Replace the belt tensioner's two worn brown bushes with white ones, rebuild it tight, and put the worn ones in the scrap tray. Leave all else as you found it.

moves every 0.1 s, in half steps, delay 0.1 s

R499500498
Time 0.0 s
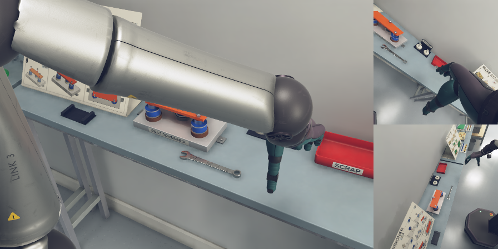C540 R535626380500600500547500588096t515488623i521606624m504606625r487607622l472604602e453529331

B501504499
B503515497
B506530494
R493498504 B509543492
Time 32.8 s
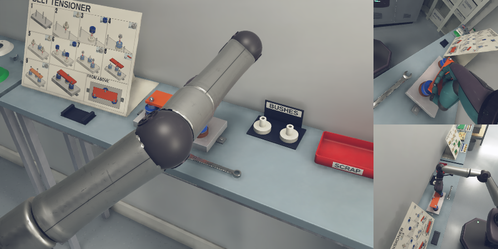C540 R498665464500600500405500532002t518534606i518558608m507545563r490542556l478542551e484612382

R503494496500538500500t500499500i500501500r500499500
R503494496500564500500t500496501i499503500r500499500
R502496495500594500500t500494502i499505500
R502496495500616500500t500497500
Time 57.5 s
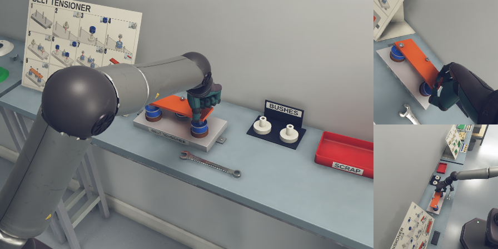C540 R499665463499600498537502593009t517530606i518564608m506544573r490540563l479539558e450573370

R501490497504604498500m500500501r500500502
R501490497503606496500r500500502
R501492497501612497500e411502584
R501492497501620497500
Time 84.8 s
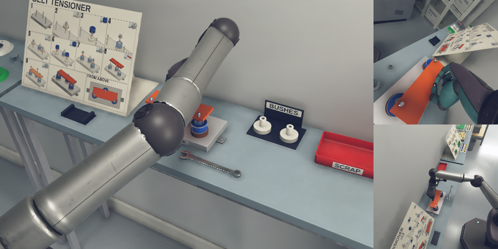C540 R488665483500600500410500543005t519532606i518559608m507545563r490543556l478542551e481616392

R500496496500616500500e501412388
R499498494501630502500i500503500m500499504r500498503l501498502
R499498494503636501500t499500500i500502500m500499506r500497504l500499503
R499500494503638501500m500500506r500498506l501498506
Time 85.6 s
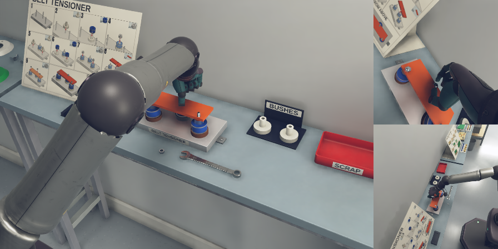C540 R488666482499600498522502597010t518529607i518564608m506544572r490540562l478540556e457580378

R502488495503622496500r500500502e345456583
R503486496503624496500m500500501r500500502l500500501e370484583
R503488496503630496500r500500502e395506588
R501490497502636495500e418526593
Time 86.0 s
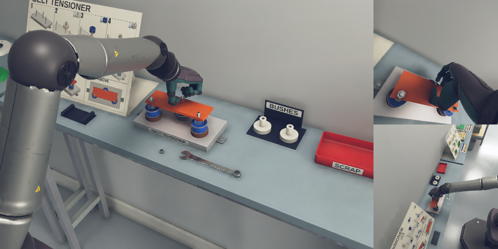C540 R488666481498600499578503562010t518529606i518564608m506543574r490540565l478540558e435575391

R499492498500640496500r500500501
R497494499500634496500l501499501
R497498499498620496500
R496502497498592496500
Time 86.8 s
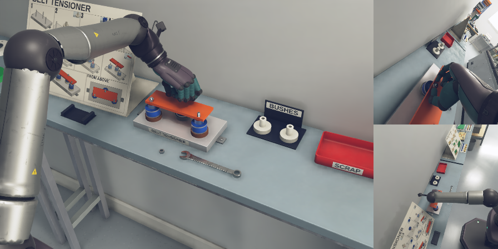C540 R488665482500600500593500463010t518529606i518564608m506543574r490540566l479539560e427586412

hold
R501500497500498500500t499505500i500495500
R501500497500496500500
R501500497500492500500i501494500
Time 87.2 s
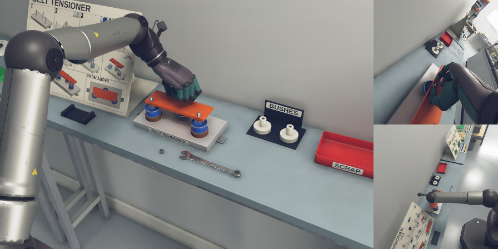C540 R488665482500600500592500461008t518530607i518563608m506543574r490540566l479539560e427587412

R501498497500488500500t500502500i501494500
R501498497500470500500t500497500i500497500
R501498497500446500500t501501498i501496497m500500499r500500499l500500499
R501500497501416502500t501506496i501493495m500500497r500500497l500500497
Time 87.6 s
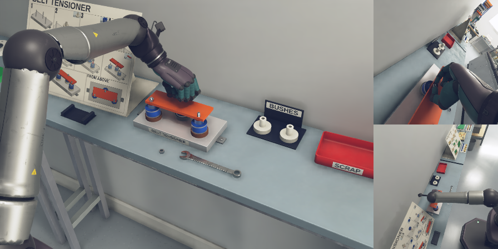C540 R488665482500600500596500471003t517532607i518558609m506543574r490540566l479539560e426584409

R501500497501394502500t501510495i502490493l501500497
R501498497500378500500i502491494m500500497r500500497
R502498499502372499500t501510495i502489494m500500497r500500497l501501497e553458408
R501500497502372499500m500500497
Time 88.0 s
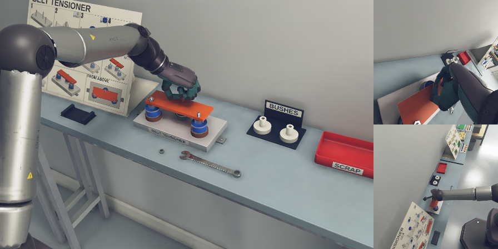C540 R488666482499600499598501519002t517534606i518558608m506543571r490540563l479539557e428578400

R501500497502376499500m500500497r500500497l500500498
R501502497502380499500t502510495m500500497r500500497l500500498
R502502499502380499500
R502502499503378501500m500500497r500501498l500501498e669570414
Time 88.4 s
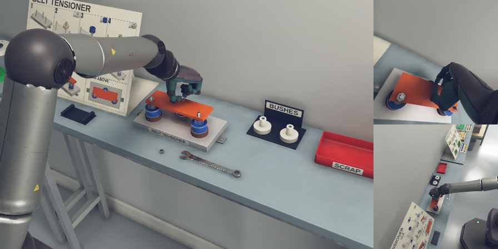C540 R488666482500600498557502582002t517534606i518558608m507543567r490540559l479540553e447576383

R502500499504374503500
R502498499504372503500
R502498499504370503500m500501498r500501499l500501499
R502498499504368503500
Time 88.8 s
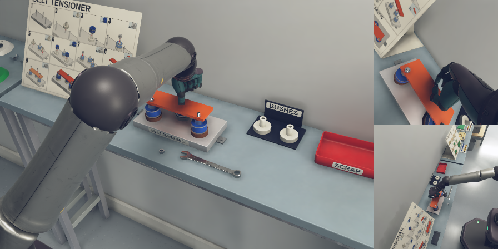C540 R488665482501600498500502600002t517534606i518558608m507543564r490541558l479541552e468587375

R502498499502368504500
R502500499502374504500r499501499
R501500497502382504500
R500500496500402504500
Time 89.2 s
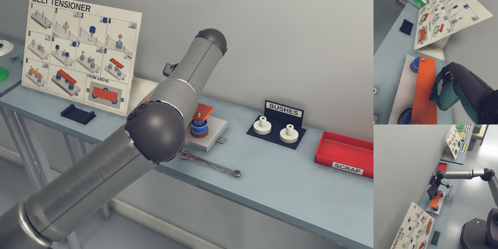C540 R488665483501600500428501570002t519534607i518557608m507544563r490542557l478541551e482611385

R500502496499424503500
R500502496499450503500
R502502495498472501500
hold
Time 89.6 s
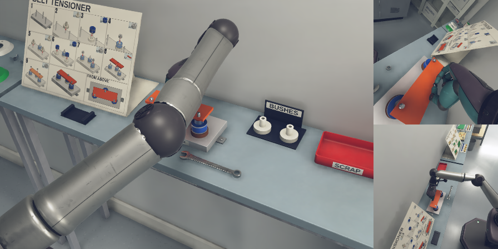C540 R488665483500600501407500537002t519534606i518557608m507544563r490542556l478541551e480617395

hold
hold
R503502496498500501500
hold
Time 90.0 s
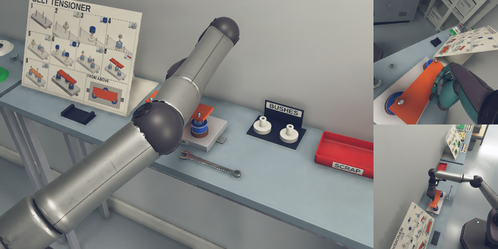C540 R488665483500600501405500532002t519534606i518557608m507544563r490542556l478541551e479619397

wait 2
R503500496498506501500t499508496i501492496
R503498496498516501500t500502499i501498499
R504496495498538501500t500499500i500501500e518484454
R504494495500564500500t500496501i499504500
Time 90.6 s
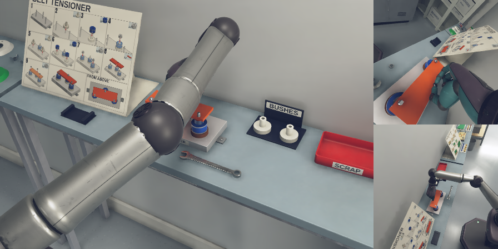C540 R488665483500600500407500536002t519534606i519558608m507544563r490542556l478541551e480618395

R503494494500594500500t500494502i499505500
R502496495500616500500t500497500
R499498494501630502500i500503500m500499504r500499502l500499502
R499500494501636502500t499501499m500499506r500498506l500499503
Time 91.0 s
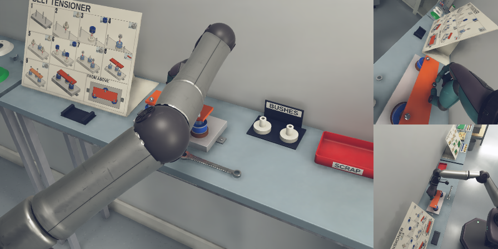C540 R489664483501600499435501576009t519529607i518563608m507544563r490542556l478541551e481605379

R499502494501640502500m500500507l501497504
R499502494501640502500m500500506l501499505
R501500493503634501500m500500505r500500502
R501498493504630498500r500500502l500500503
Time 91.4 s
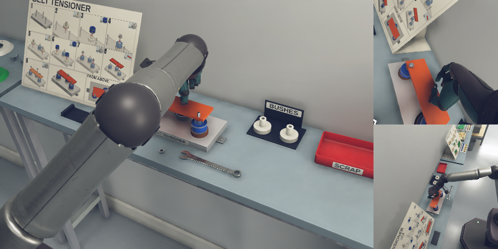C540 R488665483500600498496502600009t518530607i518564608m507544570r490540562l479539556e469589374

R502494492504626498500m500500502r500500502
R502490495504624498500r500500502l500500502e348456581
R503486496503626496500r500500502e373482581
R503488496503630496500
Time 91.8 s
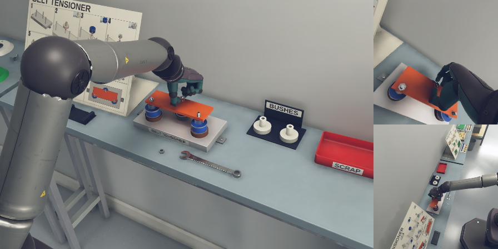C540 R488666482498600498567503574009t518530607i518564608m507543574r490540565l478539559e439574388

R503490496502636495500
R501492497500640496500
R499494498500634496500
R497498499498620496500
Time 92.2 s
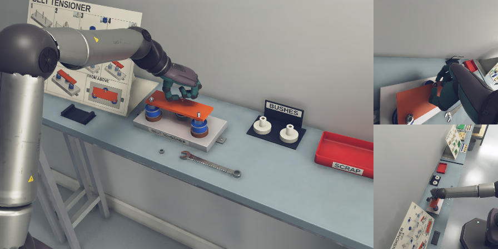C540 R488665482498600500599502511009t518530607i518564608m507543574r490540566l478539560e428579402

R496502497498594496500
hold
R498502496499528498500
hold
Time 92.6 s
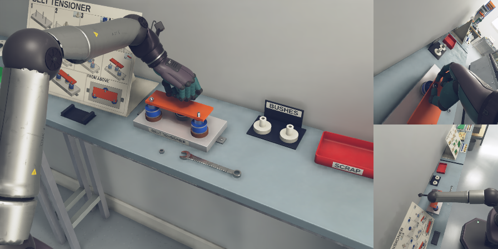C540 R488665482499600500594501466009t518530607i518564608m507543574r490540566l478539560e427586411

hold
R501498497500502500500
hold
Rt499505500i500495500
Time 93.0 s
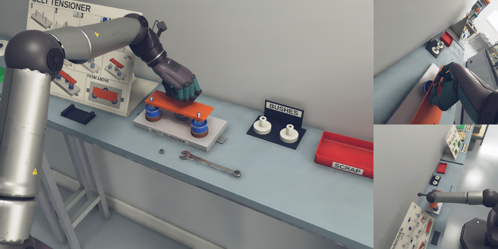C540 R488665482500600500592500461009t518530607i518564608m507543574r490540566l478539560e427587412

R501498497500498500500
R501498497500496500500t500504500i501495500
R501498497500494500500i501495500
R501500497500488500500t500498499i500498499
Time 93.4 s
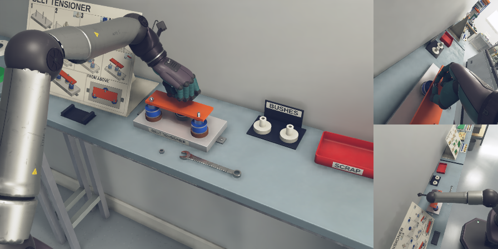C540 R488665482500600500593500463002t517534607i519559609m507543574r490540566l478539560e427586412

R501500497500472500500t501502498i501495497m500500499r500501499l501500498
R501500497500450500500t501507496i502492495m500500497r500500497
R501498497500420500500t501509495i502491494l501500497
R501498497501396502500t501510495i502489494m500500497r500500497
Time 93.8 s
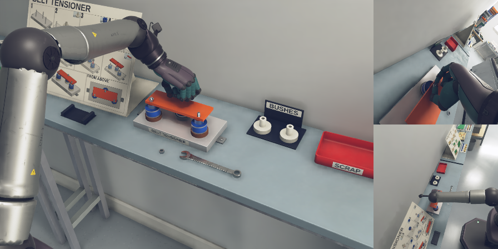C540 R488665482500600499599500485002t518534606i519558608m507543571r490540564l479539558e427582407

R502498499501380502500m500500497r500500497l501500497e533448410
R502498499502372499500t501510495m500500497r500500497
R500500500502372499500i499490495m500500497r500500497l500500498
R500500500502376499500m500500497r500501497l500500498
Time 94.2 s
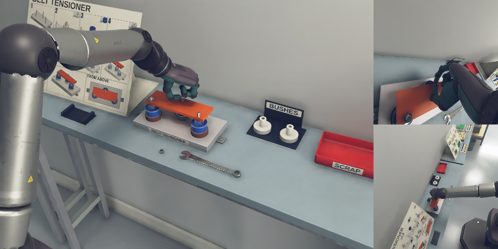C540 R488665482499600499586501551001t517534606i521557608m507543568r490540560l479539555e433575393

R501502497502378499500
R501502497502380499500t502510495m500500497r500501498l500501498e647536410
R502502499503378501500
R502500499503376501500
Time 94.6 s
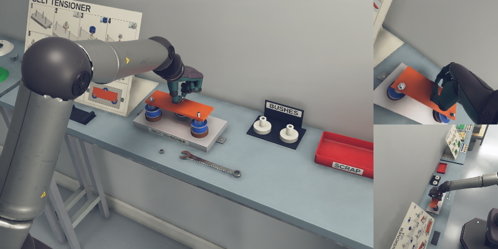C540 R488665482500600498544502590002t517534606i518558608m507544565r490541558l479540552e447576383

R502500499504372503500m500501499r500501499l500501499
R502500499504370503500
R502498499502368504500
R502500499502368504500i502489494m500501499r499501499l500501499
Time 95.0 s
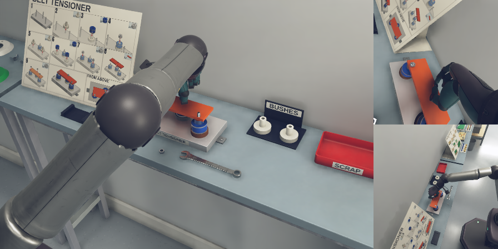C540 R488665483501600499475502597002t518534606i518557608m507544563r490542557l478541551e472592374

R502500499502372504500
R501502497500382504500
R501502497500400504500
R500502496499422503500
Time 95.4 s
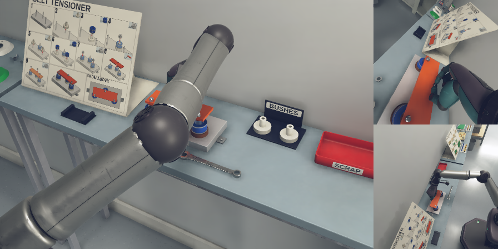C540 R488665483501600501419500559003t520534607i518557608m507545563r490542556l478542551e482611384

R500502496498446501500
hold
hold
R503502496
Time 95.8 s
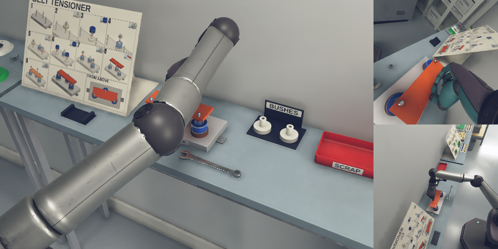C540 R488665483500600501405500533003t520534607i518557608m507545562r490542556l478542551e479618396

hold
hold
R503500496498506501500t499508496i502492496
R503498496498516501500t500503499i501497499
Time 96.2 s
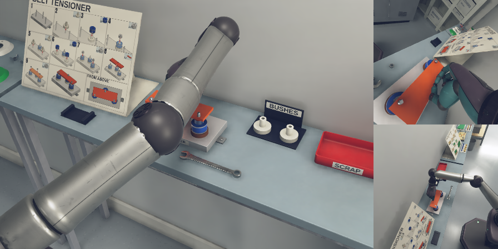C540 R488665483500600501405500532003t520534607i518557608m507545562r490542556l478542551e479618397

R504496495498538501500t500499500i500501500e518484457
R504496495498564501500t500496500i499503500
R503496494498592501500t500494500i499505499
R502498495498616501500t499497500i499507499m500499505r500500503l501498503
